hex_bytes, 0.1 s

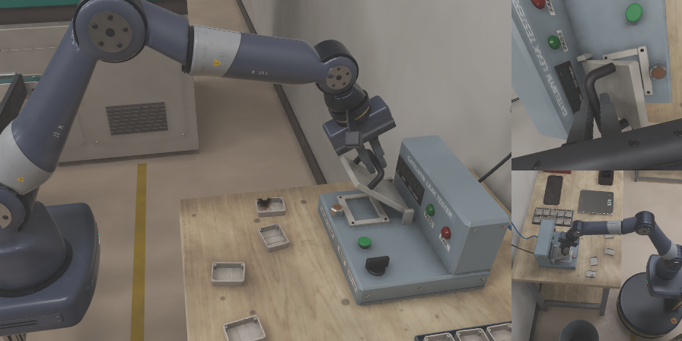R 221 529 744, 45 89 7, -88 45 -16, 12. Camera 694, 0 59 81, 100 0 0

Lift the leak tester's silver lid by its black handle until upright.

8017418177DE7FC805EC6
